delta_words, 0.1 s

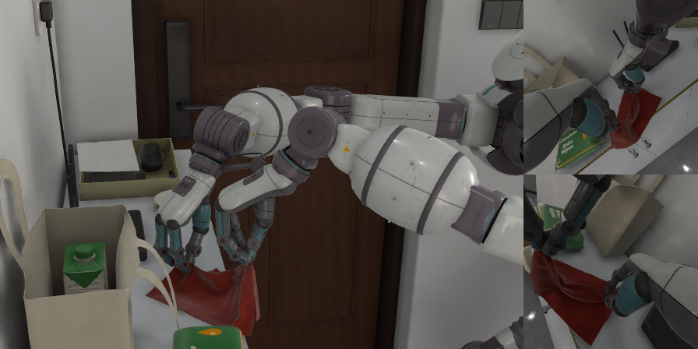R -134 669 1222, 1 100 0, -71 1 -70, 0, tips 24 53 151, 34 68 154, 6 62 152. L -20 598 1128, 0 100 0, 100 0 4, 0, tips 21 -52 153, 31 -62 155, 8 -59 154. Camera 1679, 1 37 93, 100 -1 0

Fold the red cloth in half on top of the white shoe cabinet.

R right 0t502526488i496480491m500496498 L right 0t505467484i497523489m499510495
